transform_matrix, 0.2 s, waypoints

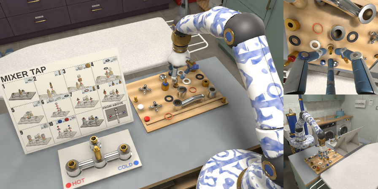R 610 19 67, 0 1 -100, 22 97 1, 27, tips 0 -22 147, 18 11 146, -19 11 146. Base. Camera -121 432 853, 64 -22 -73, -35 -94 -3
matrix: -0.975 0.224 -0.003 0.610 0.223 0.975 0.008 0.019 0.004 0.007 -1.000 0.067; gripper: 0.027; thumb: 0.000 -0.022 0.147; index: 0.018 0.011 0.146; middle: -0.019 0.011 0.146
base: 0.000 0.000 0.000

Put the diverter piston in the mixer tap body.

matrix: -0.975 0.224 0.000 0.611 0.224 0.975 0.008 0.019 0.002 0.007 -1.000 0.051; gripper: 0.028; index: 0.019 0.011 0.146
